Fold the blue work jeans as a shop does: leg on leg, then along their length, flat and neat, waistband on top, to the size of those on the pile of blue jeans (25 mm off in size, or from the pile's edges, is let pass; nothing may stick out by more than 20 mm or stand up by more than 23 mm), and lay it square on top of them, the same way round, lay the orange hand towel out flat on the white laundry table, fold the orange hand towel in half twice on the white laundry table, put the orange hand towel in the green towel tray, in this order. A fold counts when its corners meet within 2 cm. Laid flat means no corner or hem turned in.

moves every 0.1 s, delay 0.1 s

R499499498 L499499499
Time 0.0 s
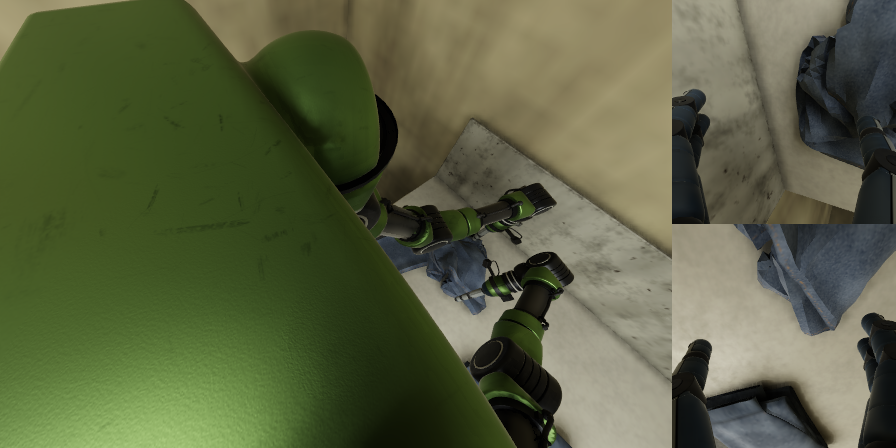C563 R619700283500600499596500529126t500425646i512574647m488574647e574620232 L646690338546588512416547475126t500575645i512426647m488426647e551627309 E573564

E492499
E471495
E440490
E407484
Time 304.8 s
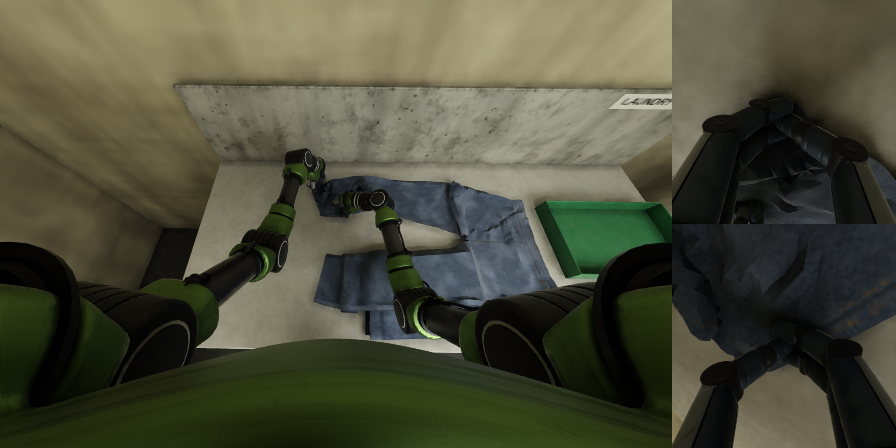C563 R499699369462591519581542460000t500500642i512500645m488501644e548650265 L477700398499600501563500577000t500501642i512499645m488499645e450634301 E500563

L496500509
L495500509
L495500509
L495500509
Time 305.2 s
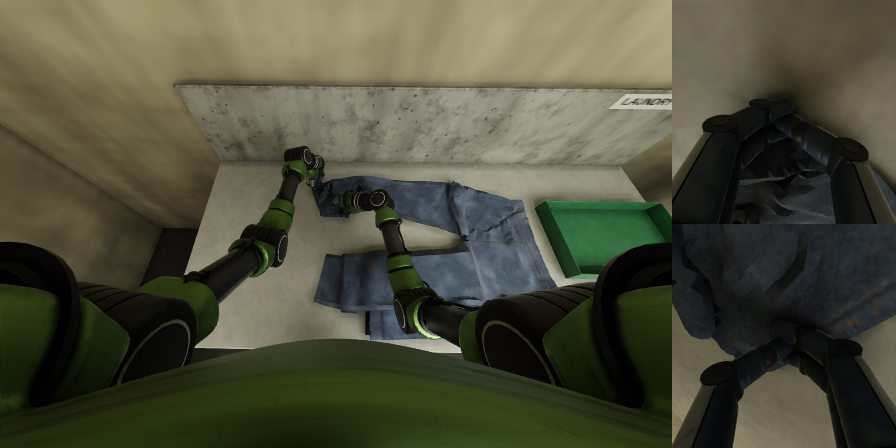C563 R499699369462591519581542460000t500500642i512500645m488501644e548650265 L476700401499600501563500577000t500501642i512499645m488499645e450632304 E500563

L496500510
L496500509
L497500509
L497500506
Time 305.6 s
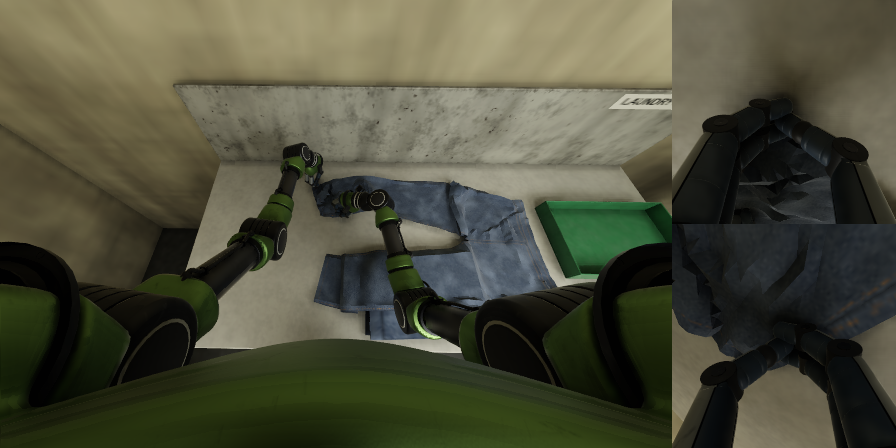C563 R499699369462591519581542460000t500500642i512500645m488501644e548650265 L474700404499600501563500577000t500501642i512499645m488499645e450630307 E500563

L498499504
hold
R499503499
hold
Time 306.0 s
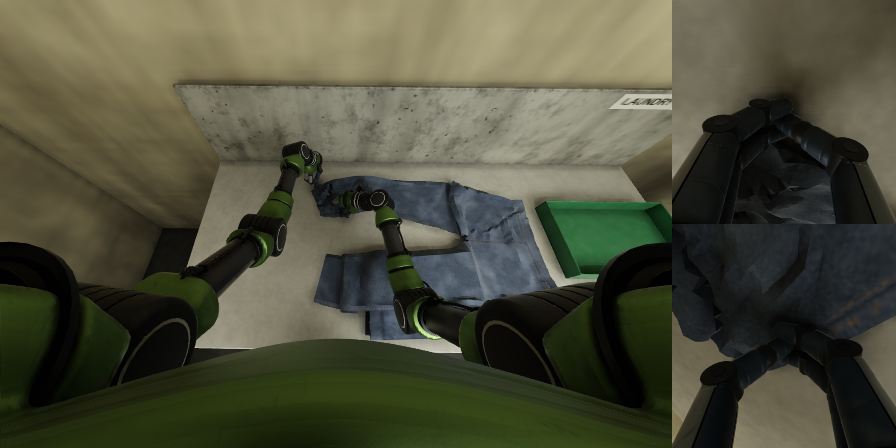C563 R499699369462591519581542460000t500500642i512500645m488501644e548650265 L474700406499600501563500577000t500501642i512499645m488499645e450628309 E500563

hold
R500502499 L500496498
L499492498
R500503499 L498486497
L497480497t500483489i500515492m500515492
L495474496t500498498i500500499m500500499
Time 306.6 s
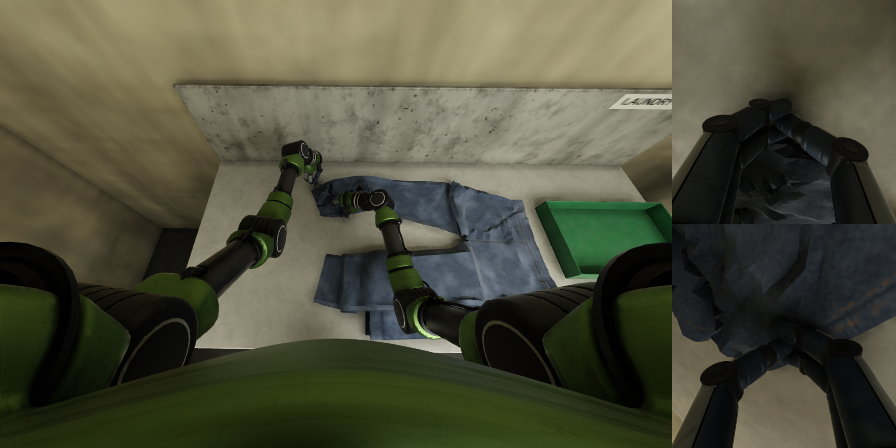C563 R499699369462591519581542460000t500500642i512500645m488501644e548650265 L473698405499600501563500577000t500501642i512499645m488499645e450629308 E500563

L493471494500501499500t500525505i500474504m500477504
L490473491502504498500t500547504i500457503m500453503
L487477488503509496500i500453501m500457502
L485481485504513494500t500532499
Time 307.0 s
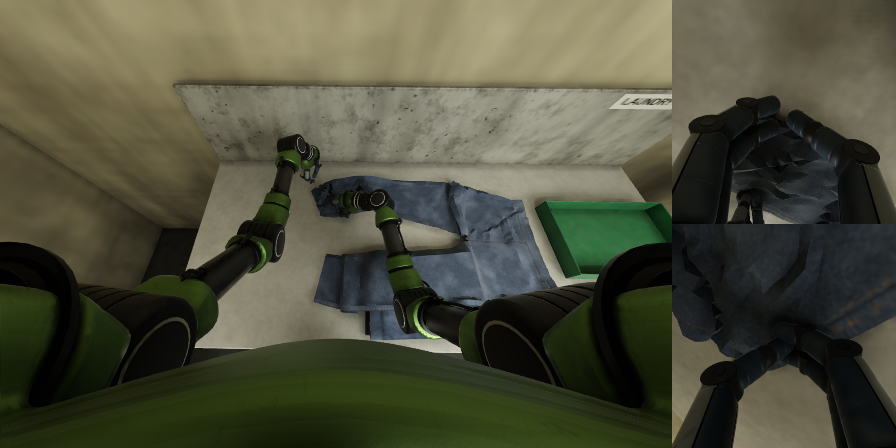C563 R499699369462591519581542460000t500500642i512500645m488501644e548650265 L471690404500600502564499577023t500520647i512480648m488481648e448631305 E500563

L483483483505515493500t500516498i500483498m500483498
L481484482506517492500
L480483481506517492500m500494499
L480483480506517492500
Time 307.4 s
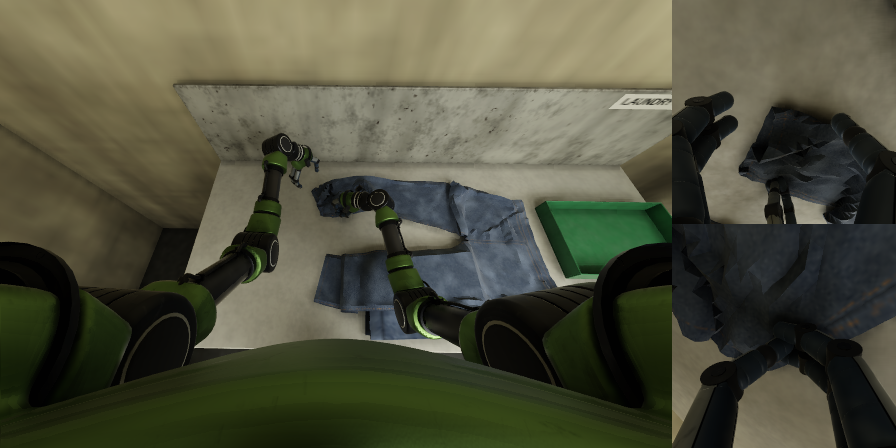C563 R499699369462591519581542460000t500500642i512500645m488501644e548650266 L466684399508599507575490566087t500552646i512448647m488449647e444636299 E500563

L480484480505517492500t500501500
L481486482505516493500
L484489484504514494500
L487491488503511495500
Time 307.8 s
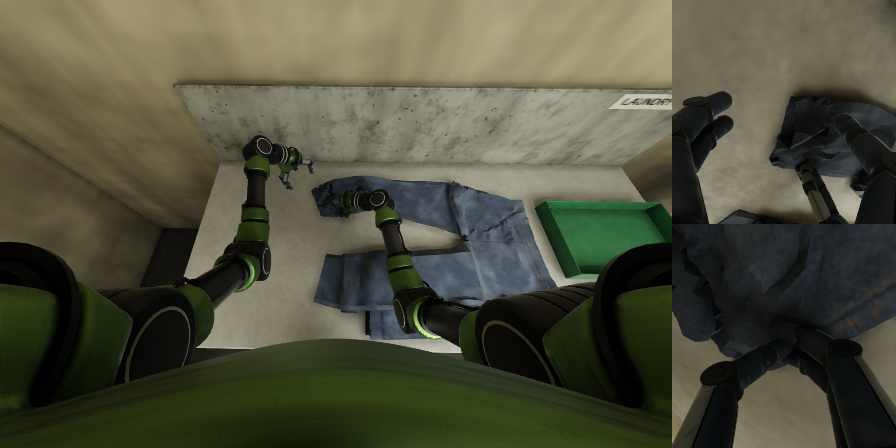C563 R499699369462591519581542460000t500500642i512500645m488501644e548650266 L460679393518598511584479549090t500554646i512448647m488447647e439639295 E500563

R500502498 L491493491502508497500
L494495494
R500503499
hold
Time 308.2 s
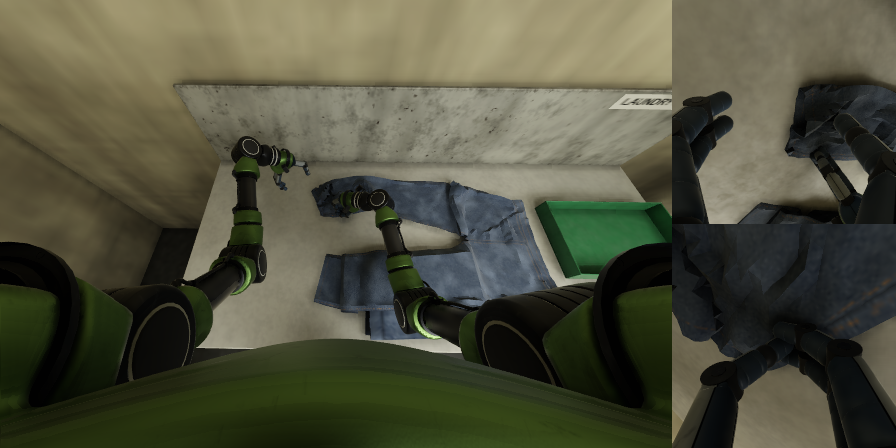C563 R500699369462591519581542460000t500500642i512500645m488501644e548650265 L456676390523597512588474539090t500554646i512448647m488447647e436640293 E500563

hold
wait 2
L503501500500498500500t500495500i500504500m500505500
L506503500499496501500
L510505499498494503500i500504500
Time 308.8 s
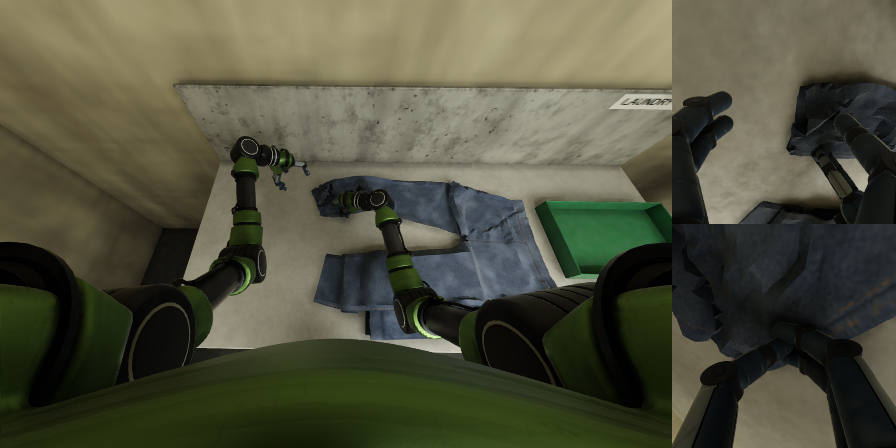C563 R499699369462591519581542460000t500500642i512500645m488501644e548650266 L456676390523597512588474539089t500553646i512448647m488448647e436640293 E500563

R500502498 L514507498497491504500t500495500i500504500m500505500
L519509498496488505500t500495500i500504500m500505500
R500503499 L523511498495485506500t500495500i500504500m500505500
L525511498495484507500t500495500i500505500m500505500
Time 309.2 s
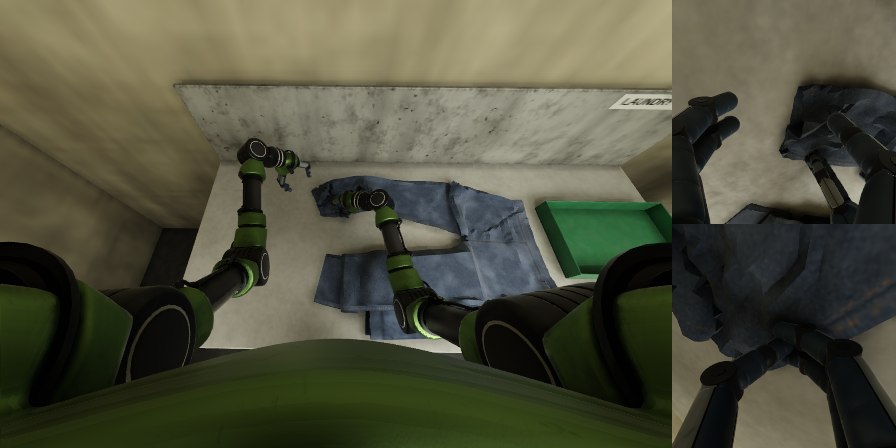C563 R499699369462591519581542460000t500500642i512500645m488501644e548650265 L460679390519598510585478548077t500547646i512453647m488454647e439641292 E500563

L525512497495483508500t500495500i500505500m500505500
L524513497495483508500t500495500i500505500m500505500
L523513498494483507500t500495500i500505500m500505500
L522512499494484507500t500495500i500505500m500505500
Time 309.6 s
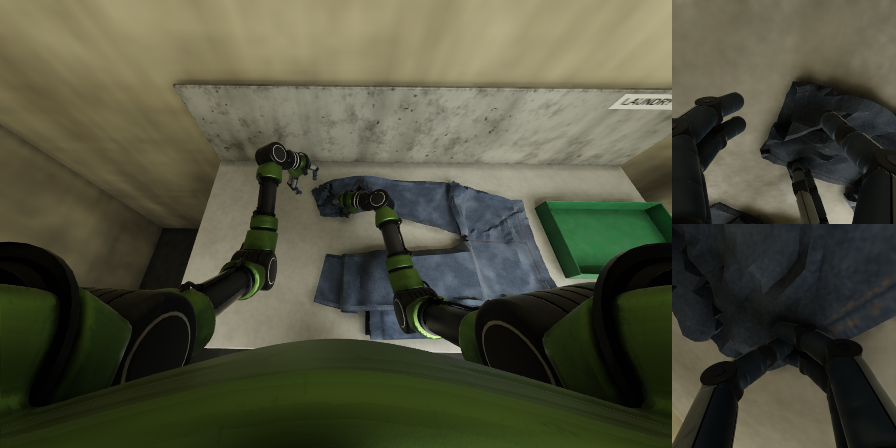C563 R499699369462591519581542460000t500500642i512500645m488501644e548650266 L468683389509599507576489564066t500541646i512458647m488459647e443641290 E500563

L521511499495485506500t500495500i500505500m500505500
L518513498497490505500t500495500i500505500m500505500
L516514498t500495500i500505500m500505500
L512514498t500495500i500505500m500505500
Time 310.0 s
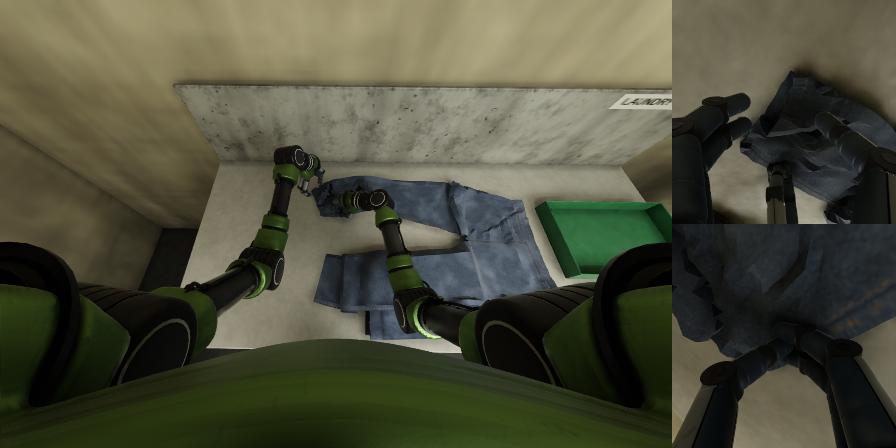C563 R499699369462591519581542460000t500500642i512500645m488501644e548650266 L474687388501600501565498576055t500536646i512464647m488465647e448641291 E500563

L508512499t500495500i500505500m500505500
Lt500495500i500505500m500505500
Lt500495500i500506500m500505500
Lt500495500i500506500m500505500
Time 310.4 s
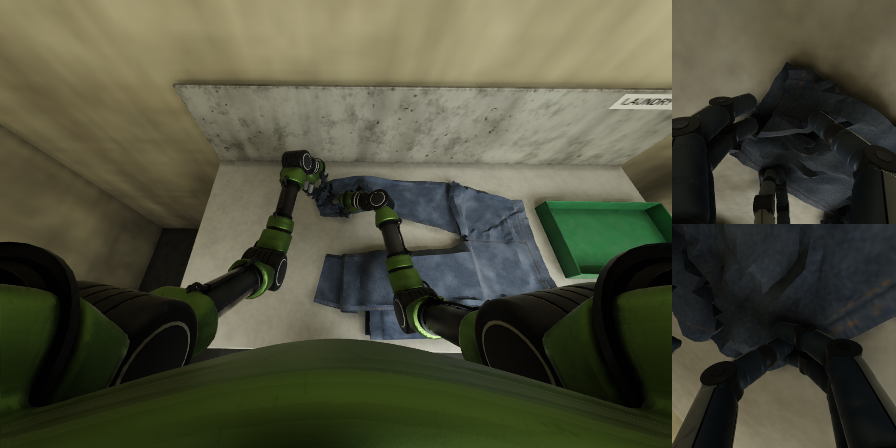C563 R499699369462591519581542460000t500500642i512500645m488501644e548650266 L478691388500600501564499577043t500530646i512469647m488470647e449641291 E500563

Lt500495500i500506500m500505500
Lt500495500i500506500m500505500
Lt500495500i500506500m500505500
Lt500495500i500506500m500505500
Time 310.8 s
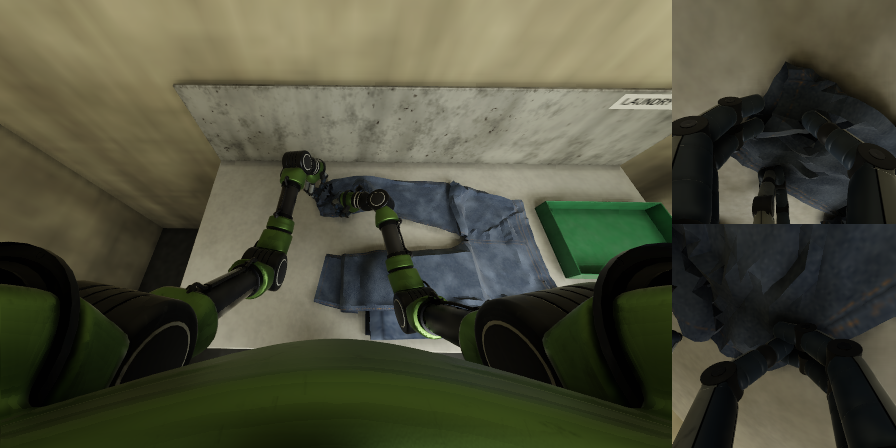C563 R499699369462591519581542460000t500500642i512500645m488501644e548650266 L478691388500600501564499577031t500524646i512476647m488476647e449641291 E500563

L500500499t500495500i500506500m500505500
L500502499t500495500i500506500m500505500
L501504499t500495500i500506500m500505500
L501506500t500495500i500506500m500505500
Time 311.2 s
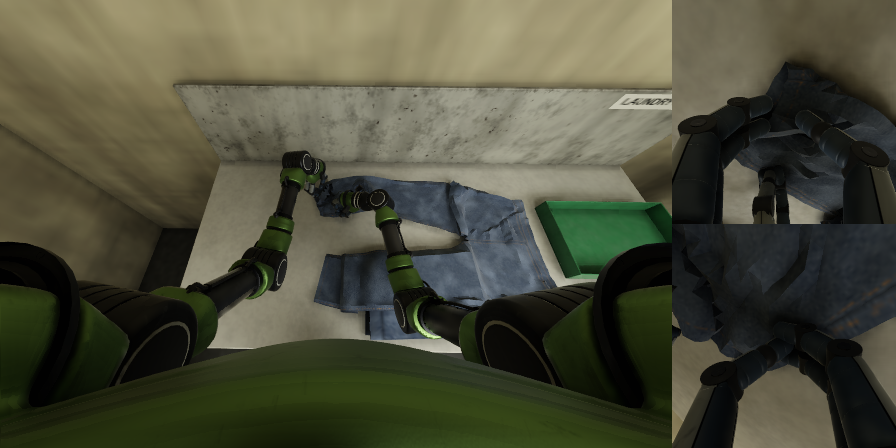C563 R499699369462591519581542460000t500500642i512500645m488501644e548650266 L478691388500600501564499577019t500518646i512483647m488481647e449641291 E500563

L501507500t500495500i500506500m500505500
L501507499t500495500i500506500m500505500
L501507499t500495500i500506500m500506500
L501507499t500495500i500506500m500506500
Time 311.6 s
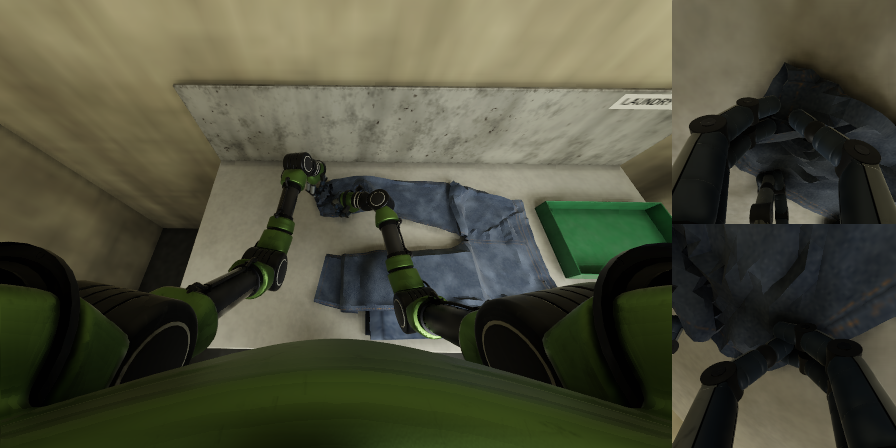C563 R499699369462591519581542460000t500500642i512500645m488501644e548650266 L478694388500600501564499577007t500512646i512489647m488487647e449641291 E500563

L501508499t500494500i500506500m500506500
L502508499t500494500i500506500m500506500
L502508499t500494500i500506500m500506500
L502507499i500505499m500506499
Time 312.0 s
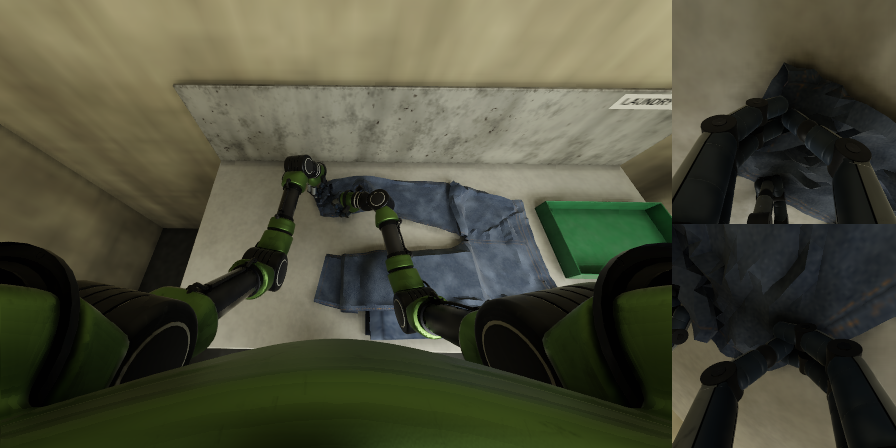C563 R499699369462591519581542460000t500500642i512500645m488501644e548650266 L478696388500600501564499577000t500506646i512495647m488493647e449641291 E500563

L501506500t500495498i500505498m500504499
L501506499t500487493i500512494m500510495
L501506499t500478487i500518490m500516491
L501507499500499501500t500474483i500522487m500521488
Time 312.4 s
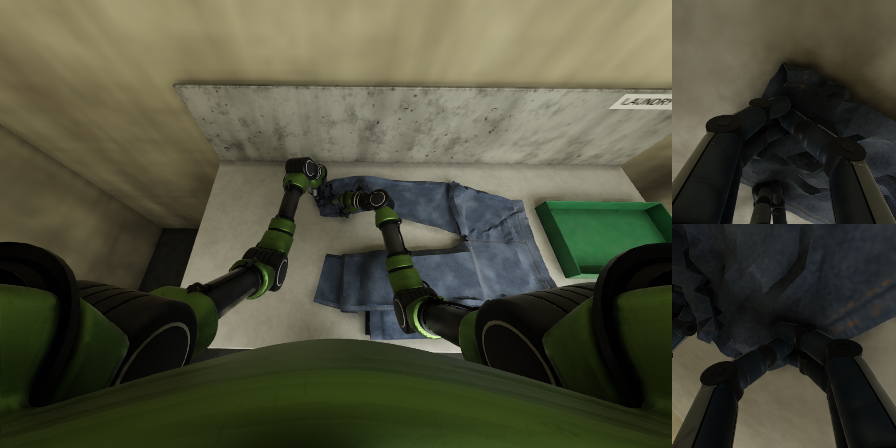C563 R499699369462591519581542460000t500500642i512500645m488501644e548650266 L479698388500600501564499577000t500504646i512497648m488496647e450641291 E500563

L501506500
L500499499500500500500t500477486m500519490
Lt500478486
Li500519489
